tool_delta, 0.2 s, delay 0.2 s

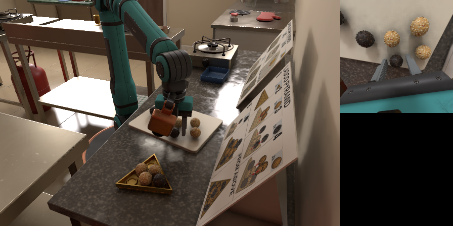R 6 493 681, 0 100 1, 99 0 -17, 50. Camera 528, -1 53 85, 100 2 0

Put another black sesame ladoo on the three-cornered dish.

R500500500499499500495
